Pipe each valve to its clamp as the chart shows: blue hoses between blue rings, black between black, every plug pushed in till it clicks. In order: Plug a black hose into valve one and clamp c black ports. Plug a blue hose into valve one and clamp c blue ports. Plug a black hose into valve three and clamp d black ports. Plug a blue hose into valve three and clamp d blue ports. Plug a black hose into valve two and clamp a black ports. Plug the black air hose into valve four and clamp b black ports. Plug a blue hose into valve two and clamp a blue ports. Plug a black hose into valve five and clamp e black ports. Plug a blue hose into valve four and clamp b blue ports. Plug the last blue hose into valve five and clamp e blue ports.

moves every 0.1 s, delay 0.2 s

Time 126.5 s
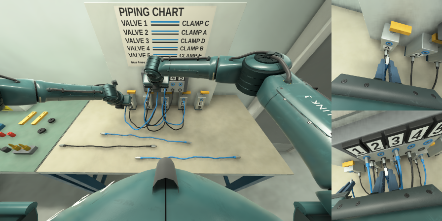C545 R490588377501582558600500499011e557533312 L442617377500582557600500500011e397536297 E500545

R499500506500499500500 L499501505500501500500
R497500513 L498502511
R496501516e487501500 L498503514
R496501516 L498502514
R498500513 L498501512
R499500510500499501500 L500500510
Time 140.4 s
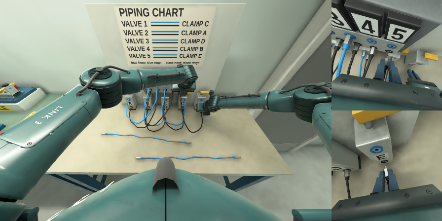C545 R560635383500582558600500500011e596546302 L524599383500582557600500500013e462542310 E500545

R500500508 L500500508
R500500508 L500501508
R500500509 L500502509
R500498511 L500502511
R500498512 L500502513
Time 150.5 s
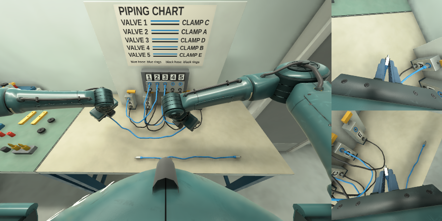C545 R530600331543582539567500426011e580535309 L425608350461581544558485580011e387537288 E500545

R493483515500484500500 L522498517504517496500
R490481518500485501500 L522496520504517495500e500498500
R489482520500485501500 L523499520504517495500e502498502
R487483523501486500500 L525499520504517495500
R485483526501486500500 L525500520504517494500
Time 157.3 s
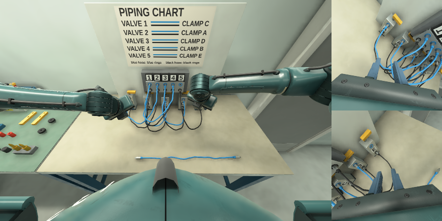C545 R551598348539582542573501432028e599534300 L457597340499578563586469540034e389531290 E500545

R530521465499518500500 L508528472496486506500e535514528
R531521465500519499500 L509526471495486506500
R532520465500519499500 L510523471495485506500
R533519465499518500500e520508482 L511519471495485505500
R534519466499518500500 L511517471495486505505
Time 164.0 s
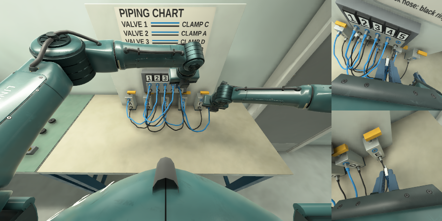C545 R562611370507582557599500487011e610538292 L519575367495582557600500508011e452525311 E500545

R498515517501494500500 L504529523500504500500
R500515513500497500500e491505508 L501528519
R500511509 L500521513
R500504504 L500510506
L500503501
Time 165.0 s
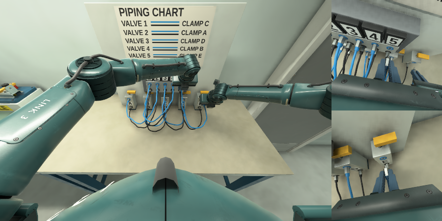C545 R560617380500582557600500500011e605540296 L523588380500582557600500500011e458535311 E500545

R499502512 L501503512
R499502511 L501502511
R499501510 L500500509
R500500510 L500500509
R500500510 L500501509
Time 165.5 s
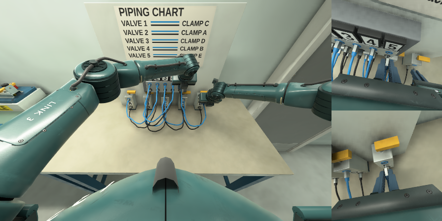C545 R560618384500582557600500501011e602542298 L523589384500582557600500499011e462537310 E500545

R500501510 L499502510500500500500
R500501512 L499502511
R500501514 L499502514
R500501514 L499503514
hold
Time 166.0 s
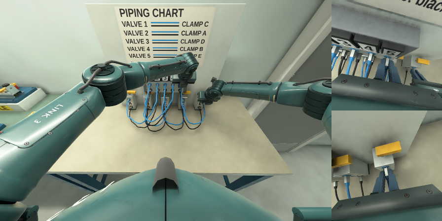C545 R560618389500583556600500500011e599543301 L524589388500582557600500499011e466539310 E500545

hold
R500501506 L499503505
R500501502 L499503501e491495502
R500501500 L499502500
R500501499 L499502499
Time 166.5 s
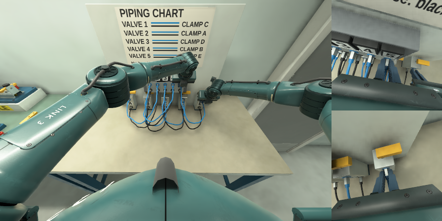C545 R560618388500583556600500500011e600543301 L524589389500582557600500499011e465538310 E500545

hold
hold
R500501499500500500515 L499502499499500500514
R500501499500500500514
hold
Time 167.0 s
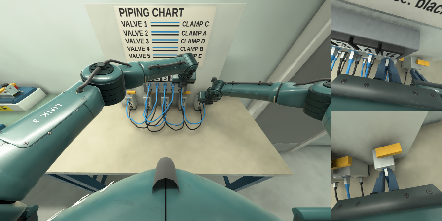C545 R560618388500582557600500500011e600543300 L524590388501582558600500499011e464538310 E500545

hold
hold
hold
R500489495e505490497 L500494497
R500477488 L499487493
R500466481 L497480489501499500500
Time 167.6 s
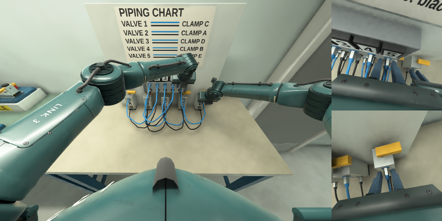C545 R560618387500582557600500500025e601542299 L523590387501582557600500499025e464537310 E500545

R499462478500501500500 L494477486
R499464477500502500500 L484478483500498500500
R499471477499503500500e512483488 L474480480499496500500e466480502
R500479479499504500500e509486490 L464483478499495500500e458479500
R500485480500505500500 L458486476500495500500
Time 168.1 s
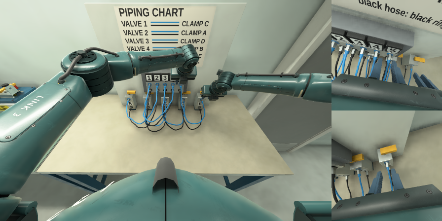C545 R560600376501582558600500498025e610532292 L518579380499582558600500501025e451528311 E500545

R500488480500505500500 L454487475500495500500
R499488481499505500500 L453487475499495500500
R500488481499505500500 L453487476499495500500e456488489
R499488480500505500500 L454487476499495500500e458488486
R499487480500504500500 L457487476499495501500e461489484
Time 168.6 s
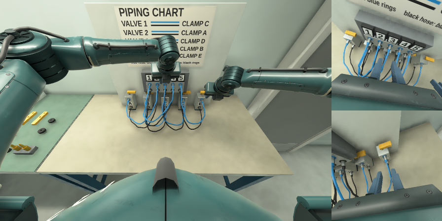C545 R560592366506582557599500489025e614528287 L495571367495582558599500510025e425521308 E500545

R500486481500504500500 L461487478500496501500e464491483
R500487485 L469489482500497500500
R500489489499501500500 L479491488499498500500
R500494494 L489495494
hold
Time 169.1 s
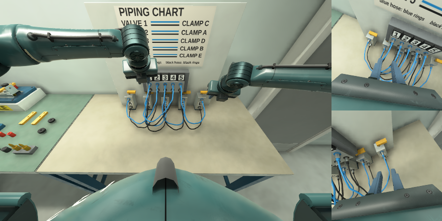C545 R560584356510582557598500483025e617525284 L475564356491581557599499517025e408517300 E500545

hold
hold
hold
hold
hold
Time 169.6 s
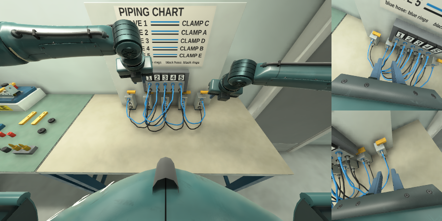C545 R560583355510582556598500483025e617525283 L474563355490582557598500517025e408516300 E500545

hold
hold
hold
hold
hold
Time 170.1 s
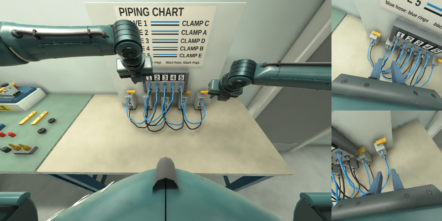C545 R560583355510582556598500483025e617525283 L474563355490582556598500517025e408516300 E500545

done
